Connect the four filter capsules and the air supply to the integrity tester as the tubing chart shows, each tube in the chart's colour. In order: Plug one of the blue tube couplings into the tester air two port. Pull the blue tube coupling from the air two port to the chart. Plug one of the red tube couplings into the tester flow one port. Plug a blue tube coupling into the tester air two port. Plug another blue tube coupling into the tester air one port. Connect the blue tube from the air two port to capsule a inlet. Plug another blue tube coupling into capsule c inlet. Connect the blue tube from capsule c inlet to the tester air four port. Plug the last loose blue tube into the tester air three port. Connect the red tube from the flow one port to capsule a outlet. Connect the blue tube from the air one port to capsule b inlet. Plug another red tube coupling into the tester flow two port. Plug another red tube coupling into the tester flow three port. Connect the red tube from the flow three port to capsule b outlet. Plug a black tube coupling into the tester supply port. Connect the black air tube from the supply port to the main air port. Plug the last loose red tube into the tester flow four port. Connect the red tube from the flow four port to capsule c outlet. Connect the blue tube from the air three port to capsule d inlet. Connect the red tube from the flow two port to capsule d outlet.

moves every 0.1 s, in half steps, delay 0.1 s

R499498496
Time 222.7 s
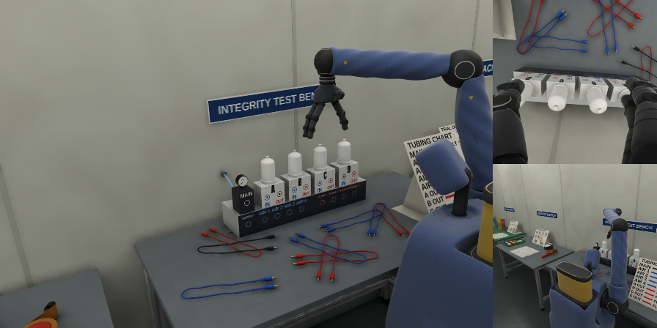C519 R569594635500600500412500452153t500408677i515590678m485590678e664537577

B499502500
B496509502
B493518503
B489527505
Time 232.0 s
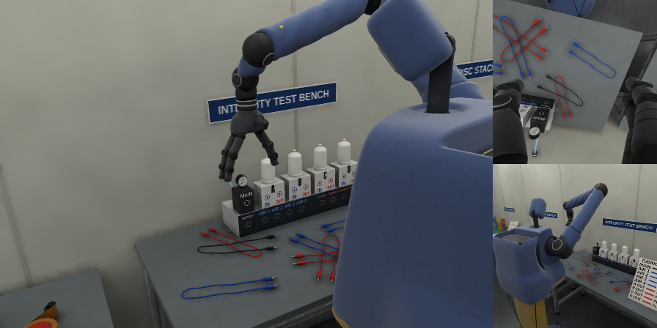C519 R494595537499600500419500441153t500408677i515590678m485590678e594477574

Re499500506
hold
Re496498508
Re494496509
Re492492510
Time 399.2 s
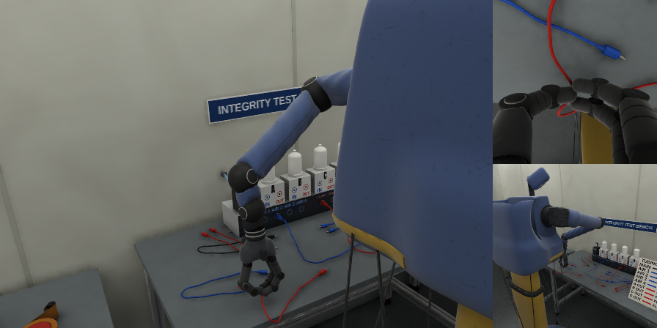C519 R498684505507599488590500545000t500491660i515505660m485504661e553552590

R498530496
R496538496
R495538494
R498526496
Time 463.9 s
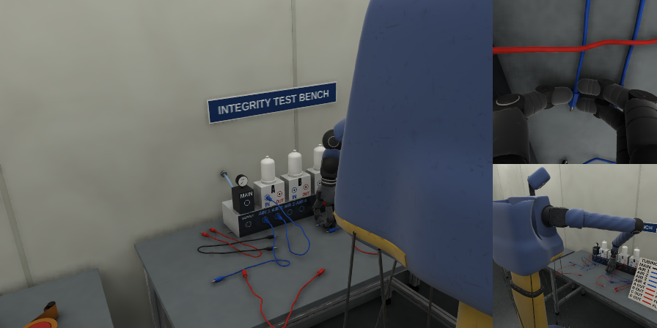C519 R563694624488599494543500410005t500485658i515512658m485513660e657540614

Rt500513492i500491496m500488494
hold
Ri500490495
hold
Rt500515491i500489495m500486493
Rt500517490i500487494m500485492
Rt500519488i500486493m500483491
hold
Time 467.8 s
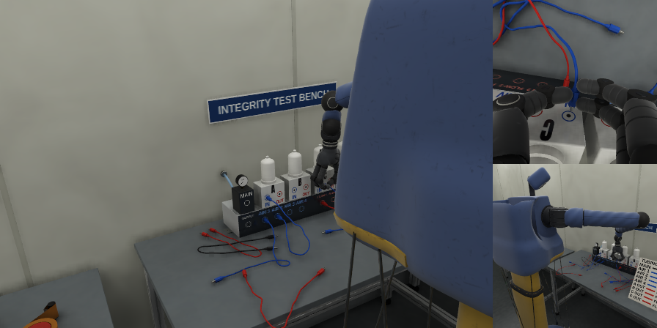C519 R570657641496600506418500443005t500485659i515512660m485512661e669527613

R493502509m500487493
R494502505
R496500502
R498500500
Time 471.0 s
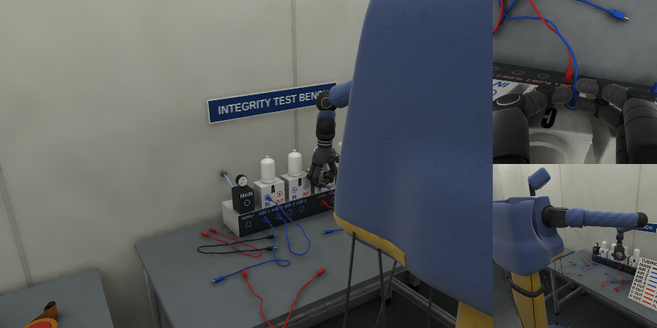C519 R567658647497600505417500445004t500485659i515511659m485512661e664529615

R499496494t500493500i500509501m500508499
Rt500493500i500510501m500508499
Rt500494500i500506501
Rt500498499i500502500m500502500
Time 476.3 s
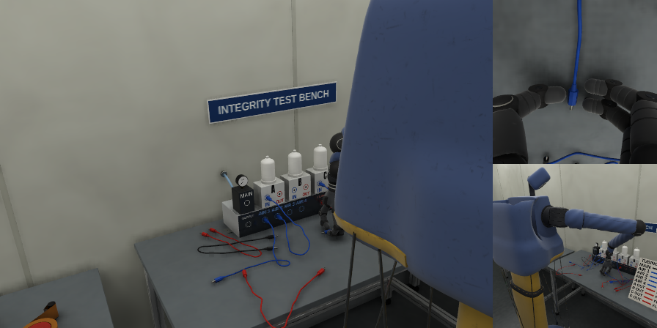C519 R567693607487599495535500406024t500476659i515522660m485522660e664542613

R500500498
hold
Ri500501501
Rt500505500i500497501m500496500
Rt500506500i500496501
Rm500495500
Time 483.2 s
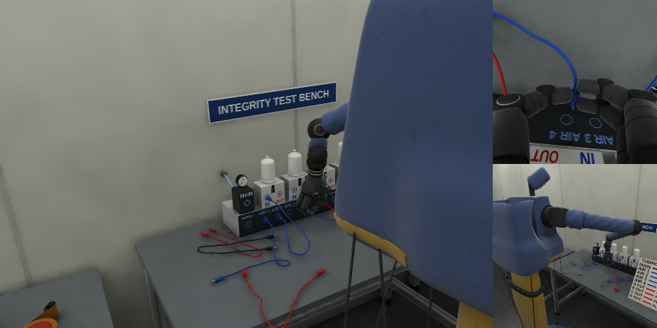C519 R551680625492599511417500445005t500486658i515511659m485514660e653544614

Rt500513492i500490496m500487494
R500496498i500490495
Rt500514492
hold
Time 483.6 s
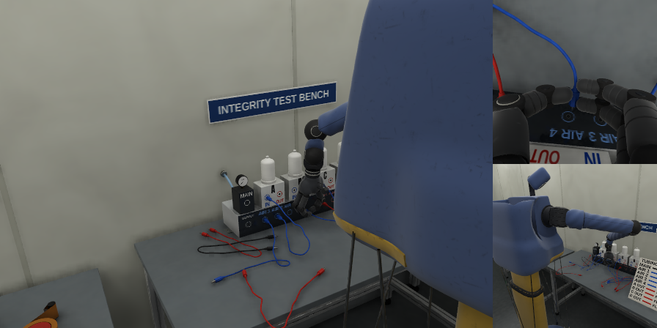C519 R549681628493599512417500445005t500485659i515511659m485513660e651545614

R498498504498502500500
R495496511496504498500
R495496515496504498500
R495496513496504496500
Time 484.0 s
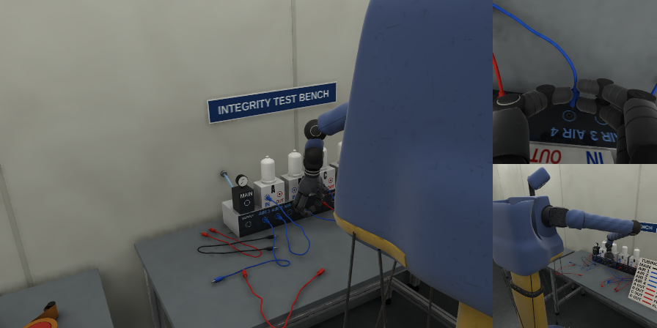C519 R549681629493599510416500446005t500485659i515511659m485513661e650545615

R497498510
R495500509t500515490i500489494m500486492
R496502504
R496500502
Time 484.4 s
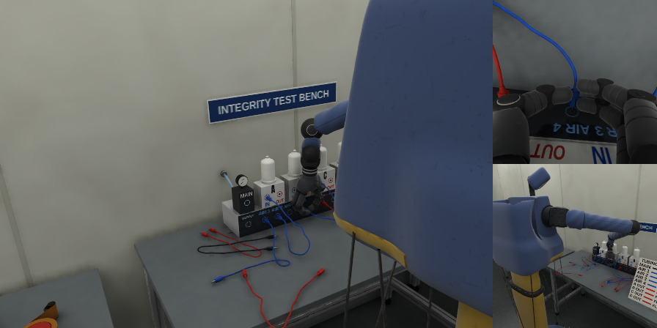C519 R548681632495600508415500447005t500485659i515511659m485513661e647545615

R496500502
R496500502
R498500502
R498498502
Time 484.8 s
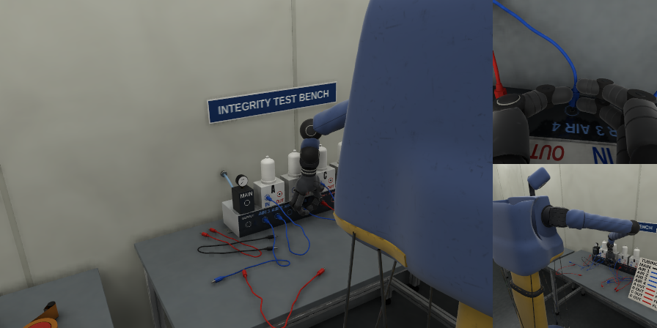C519 R547682633495600508415500447005t500485659i515511659m485513661e646546615

R498496500
R496494502
hold
Rt500517489i500488493m500484491
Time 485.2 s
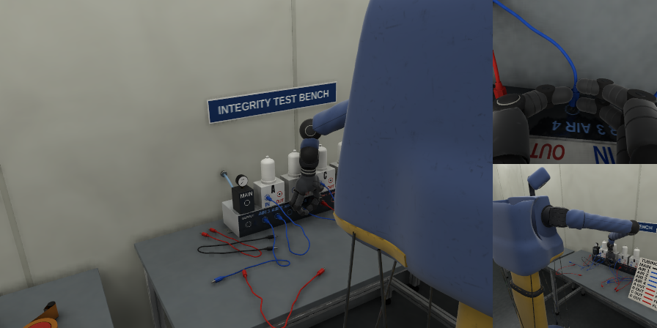C519 R547682634495600508415500447005t500485659i515511659m485513661e646546615

Rt500519487i500486492m500483490
Rt500520487m500482490
hold
R496496502i500486492
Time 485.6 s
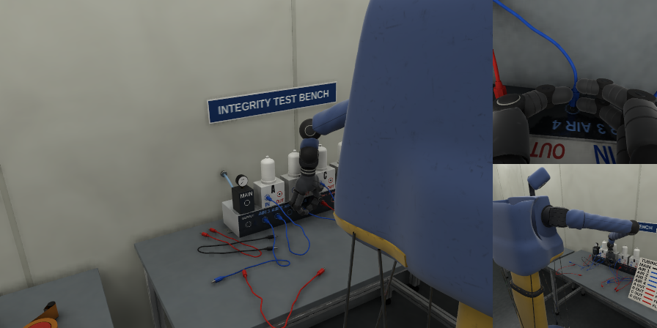C519 R547682634495600508415500447004t500485659i515511659m485513661e646546615

R495496507
R493496511
R491496511
R491494513
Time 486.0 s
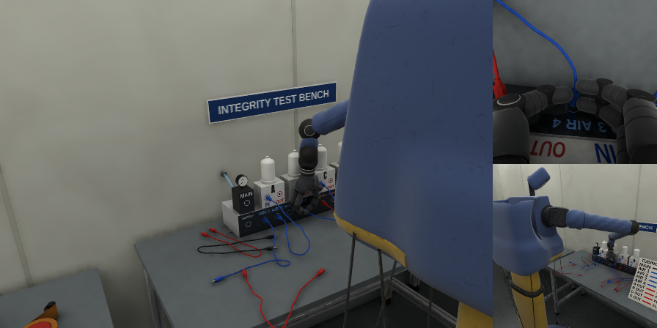C519 R546682635495600508415500447004t500486659i515511659m485513661e645546615

R489494513
R491496511
hold
hold
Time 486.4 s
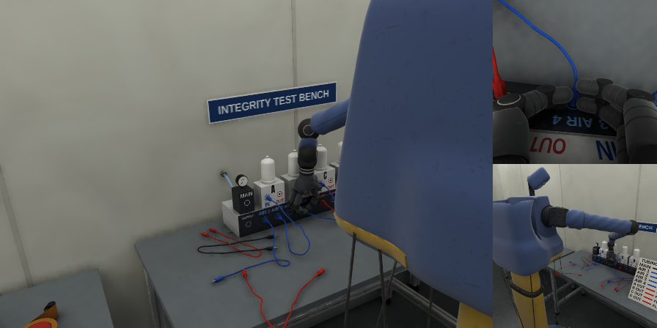C519 R546682636495600508415500447004t500486659i515511659m485513661e644546615

R498494500
R501494492
R503496490
Re502498500
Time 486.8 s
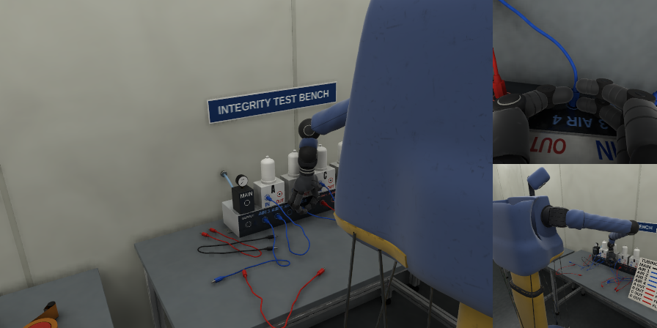C519 R546682636495599509415500447004t500486659i515511659m485513661e645546615

R501494492
R501494492500500500500
Ri500486492
R501496494t500514490i500491494m500487492
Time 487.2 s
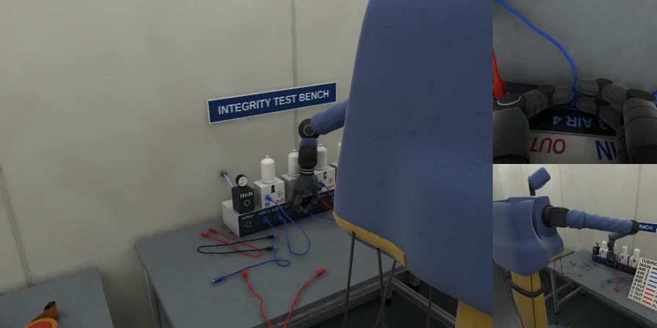C519 R546682636495599509415500447004t500486660i515511659m485513661e645546615

R500496496t500502496i500501498m500498496
Rt500494499i500508501m500506499
Rt500493499i500510501m500507499
Rt500493501i500509502m500508501
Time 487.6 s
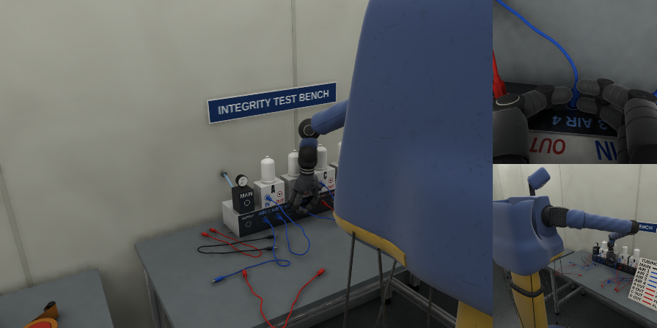C519 R546682636495599508415500447007t500484658i515513658m485514660e645546615

Ri500504501m500504501
Rt500499500m500501500
hold
R501494494t500498500i500502500m500502500
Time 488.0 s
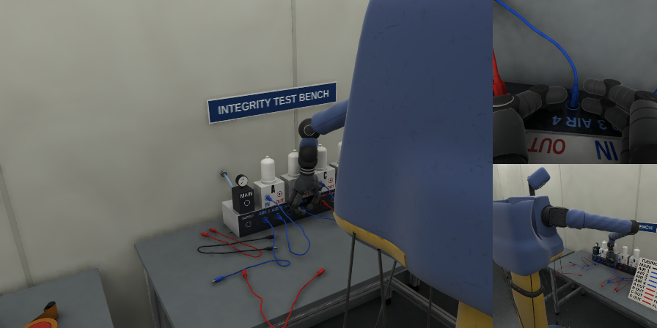C519 R546682636495599509415500447021t500478659i515521660m485521660e645546615

R506474483t500498500
R507456469
R494450440
R474458414498500498500e480490504
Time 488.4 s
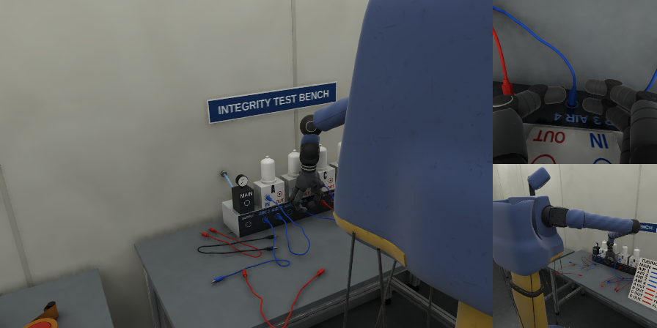C519 R547677632494599509415500447024t500476659i515522660m485523660e648544615

R454480412e452502505
R439502423e438512504
R430518444498498498500
R428520461
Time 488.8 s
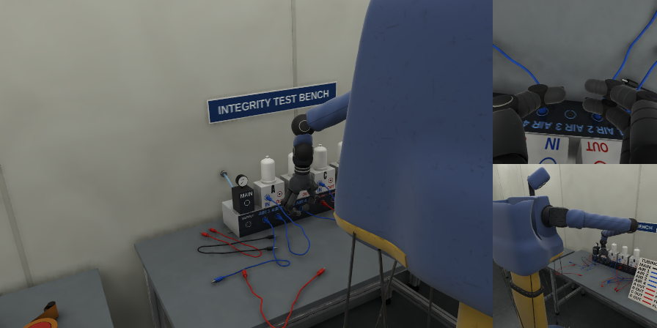C519 R537674615495600508415500447024t500476659i515522660m485523660e641543616

R439516472
R458512478
R477504488
hold
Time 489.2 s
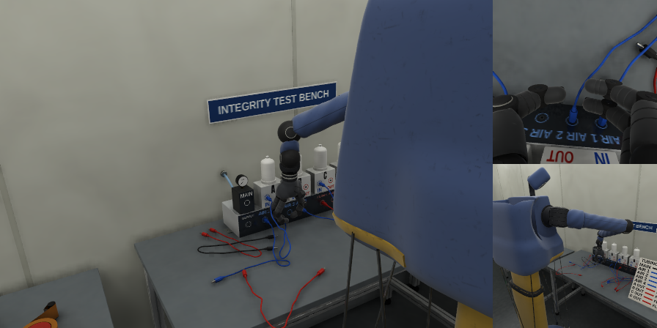C519 R526678610496600507415500447024t500476659i515522660m485523660e628548615

Rm500500499
hold
hold
hold
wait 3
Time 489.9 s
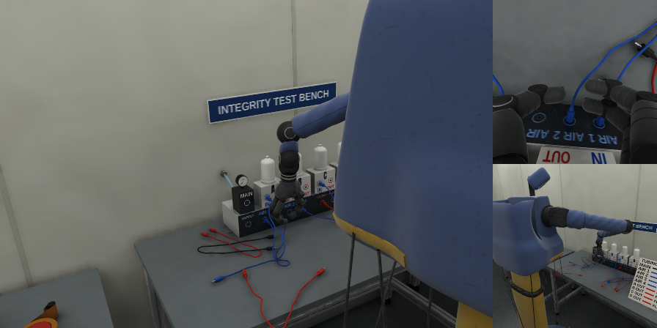C519 R525678610495600507415500447024t500476658i515522660m485522660e627548615

R500498498493500513500m500500501
R500500500484502526500e582510496
R508504501476502542500e626512490
R506504501471500557500e649520480
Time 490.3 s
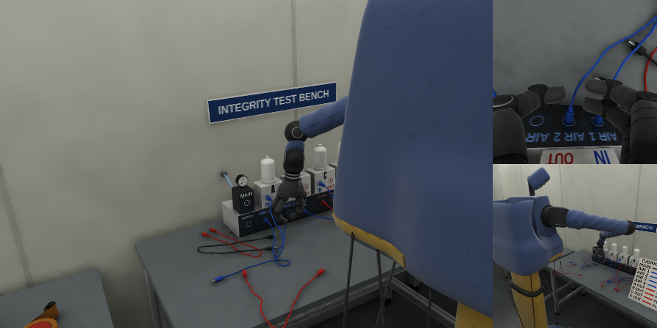C519 R525678610484599500416486448025t500476658i515522660m485523660e635549615

R508504503468500563500
R506504503470500561500
R503506508475500553500
R497506512482500540500
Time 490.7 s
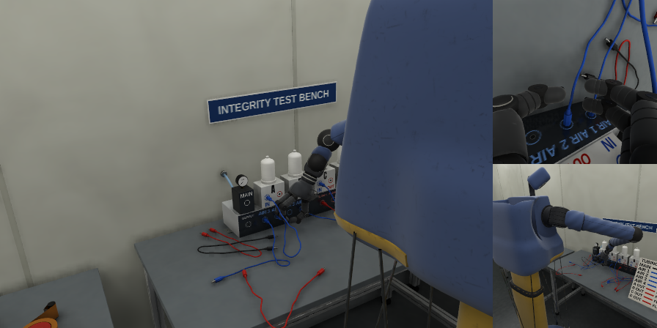C519 R525680610447583480430444455024t500476658i515523660m485522660e662555610

R490506519490500525500
R488506521
R489502513
R498500502500502502500
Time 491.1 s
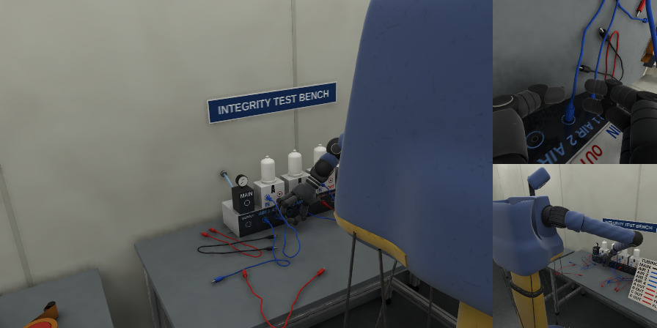C519 R523681614436573475439432459024t500476658i515523660m485522660e667561606

R502498498
hold
hold
R495498507m500499500
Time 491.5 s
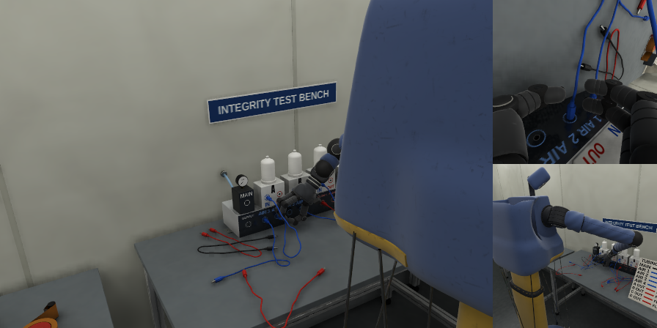C519 R523681615435572476439432460024t500476658i515523660m485522660e668561606

R491500515t500505498i500496498m500496498
R490500519t500503500i500497500m500497500
R490500519t500505498i500496498m500496498
R490498519t500509496i500492497m500492497
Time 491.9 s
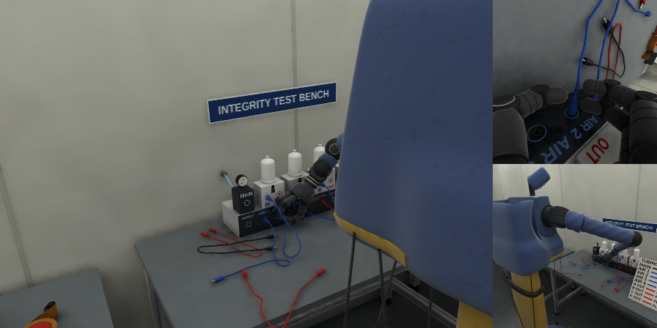C519 R521682618435572475439432460018t500479658i515520660m485519660e666562607

R492498517t500501500i500499500m500499500e478498506
R493498509t500503499i500496499m500496499
Rt500495503i500504502m500504502
Ri500503502
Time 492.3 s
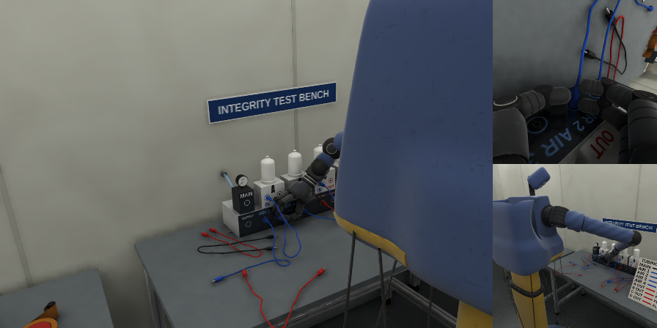C519 R520682621435572475439432460010t500483656i515516658m485515658e663561607

hold
Rt500504501i500497501m500497501
Rt500506500i500495500
Ri500495500m500495500
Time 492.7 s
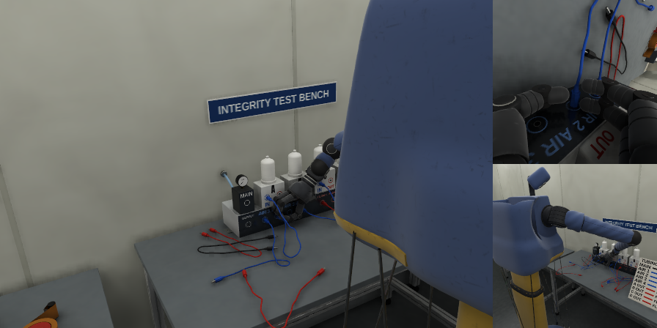C519 R520682621435572476439432460013t500482658i515517660m485517660e662561607

Rt500504500i500495500m500495500
Rt500498500i500495500m500499500
Ri500495500
Ri500495500m500500499
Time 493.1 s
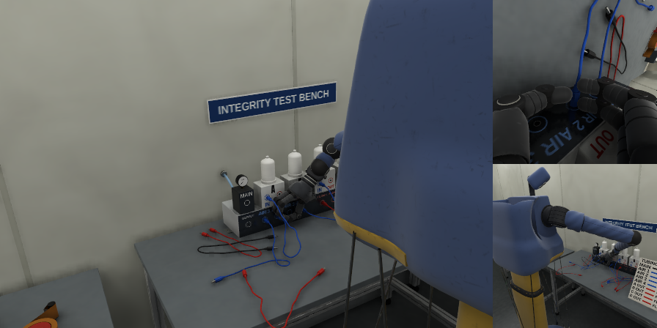C519 R520682621435572476439432460007t500484659i515512660m485515661e663561607

Rt500504498i500497498m500496498
Rt500511494i500492494m500491495
Rt500518490i500487491m500485492
Rt500520488i500485490m500484491
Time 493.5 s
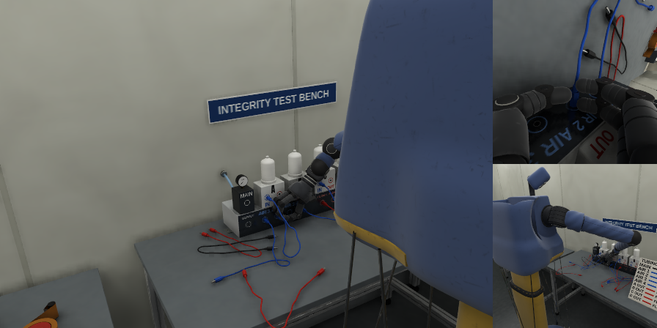C519 R520682621435572476439432460006t500484658i515510661m485514660e662561607

Rm500483491
Ri500484490
Rt500520487
Rm500482490
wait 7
R496498500
R496498502
R494498505502500500500
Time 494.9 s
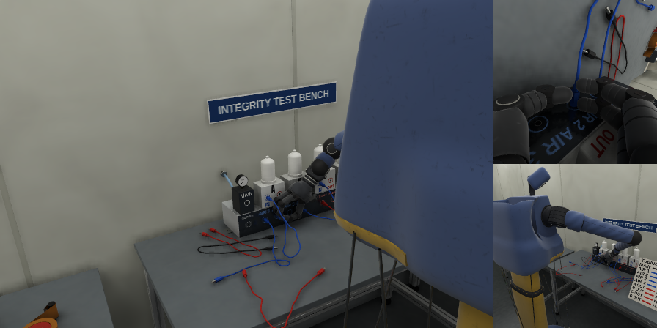C519 R520682622435572476439432460005t500485659i515511661m485514660e663561607

R493498509502502502500
R491496511502502502500
R491496511502502502500
hold
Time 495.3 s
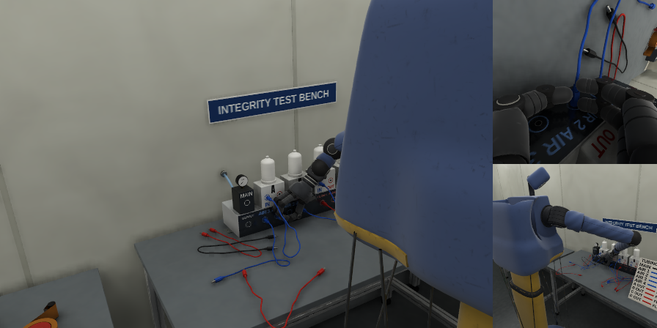C519 R520682622435572477439432460005t500485659i515511661m485515661e663562607

hold
R491496511502500500500
hold
hold
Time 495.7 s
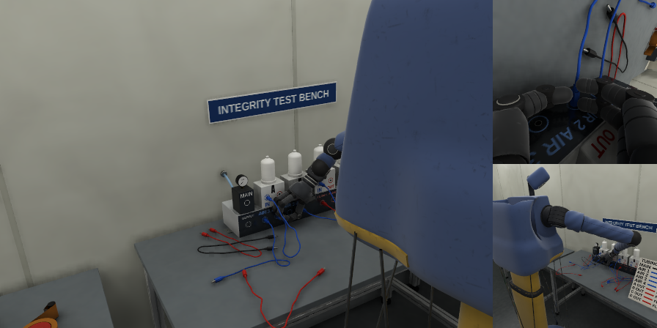C519 R520682622435572477439432460005t500485659i515511661m485515661e663562607

R493494509504498502500
R493494507506496503500
R491494507
R489494509
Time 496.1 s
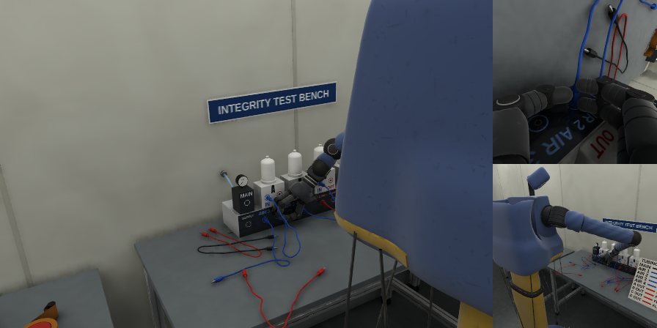C519 R520682622434572478440432458005t500485659i515511661m485514661e663562607

R489494509502498502500
hold
hold
R494494505498500498500
R498496498494500497500
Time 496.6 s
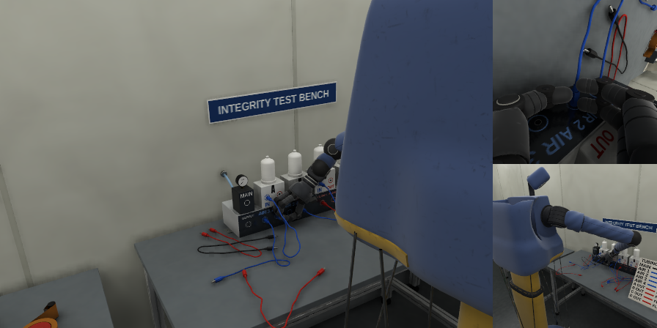C519 R520682622434572477440432458005t500485659i515511661m485514661e663562607

R499496494
R501496492
R501498490
hold
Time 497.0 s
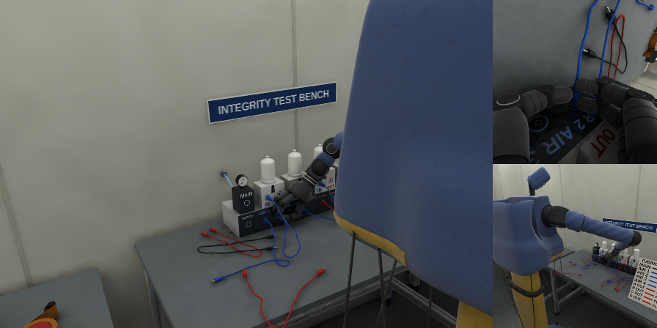C519 R520682622435572476439432460005t500485659i515511661m485514661e663561607

hold
R499498492t500518488i500485490m500484491
R499498494t500509494i500495495m500492495
Rt500498498i500505498m500502498
Rt500494500i500509499m500506500
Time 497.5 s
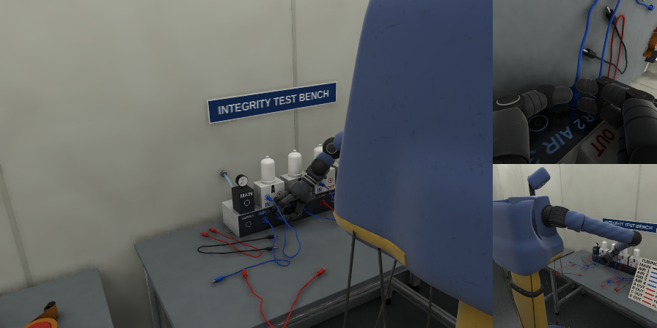C519 R520682622435572476439432460005t500485659i515511661m485514660e663561607

R500498496t500492501i500510500m500506500
Rt500494501i500507501
Rt500498500i500502500m500502500
hold
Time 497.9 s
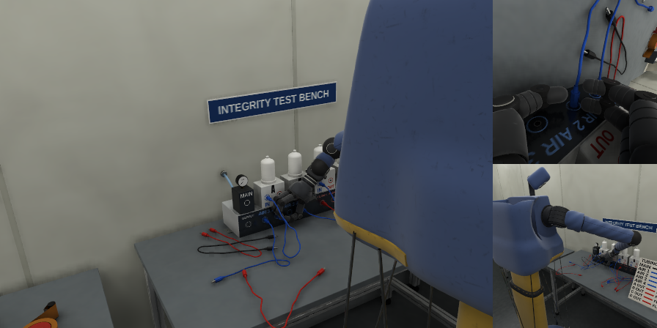C519 R520682621435572475439432460020t500478659i515520660m485520660e663561607

R501496494t500498500i500502500m500502500
R511492473
R527484449502500496500m500502500
R548468431512498479500e535460505
R561454428524494460500e516430519
